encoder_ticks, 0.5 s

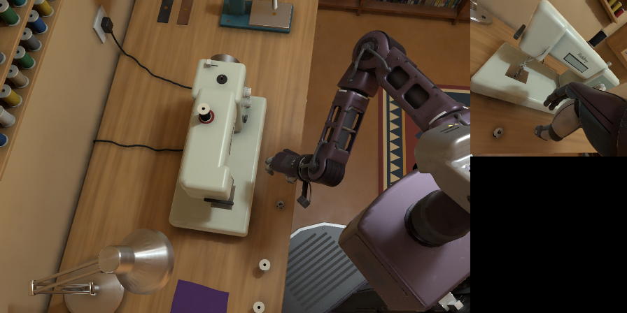R joints 74 18 -127 128 13 -81 111, 331 20 163, 0 0 -100, 94 35 0, 36, tips 13 15 105, 20 63 106, 6 64 105, -9 34 55, -18 33 50. Torso joints 780. Camera 98 265 1253, 30 -16 -94, -59 -81 -5
2885,2257,603,3502,2191,1130,3315,36,13,15,105,20,63,106,6,64,105,-9,34,55,-18,33,50,780

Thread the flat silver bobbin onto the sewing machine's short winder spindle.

2669,2203,593,3285,2046,1172,3313,36,13,15,105,20,63,106,6,64,105,-9,34,55,-18,33,50,781
